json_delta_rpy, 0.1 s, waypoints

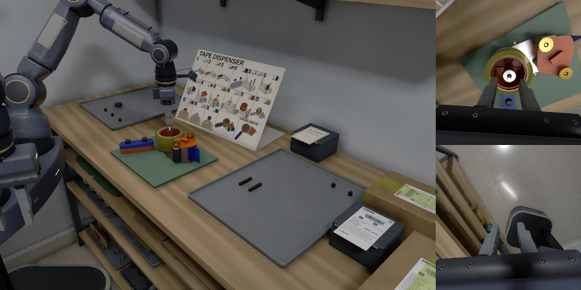R 336 -400 230, 0 0 -100, -94 -34 0, 30. L 500 246 120, -1 0 -100, 15 -99 0, 36. Base. Camera 664 -846 607, 0 88 -47, 100 0 0

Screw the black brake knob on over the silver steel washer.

{"right": {"position": {"x": -0.2, "y": 0.5, "z": 0.1}}, "left": {"position": {"x": -69.9, "y": 90.1, "z": -10.0}, "rotation": {"roll": 0.0, "pitch": -0.4, "yaw": 19.0}, "grip": 0.37}, "base": {"forward": 0.0, "left": 0.3, "turn_left": -0.1}}
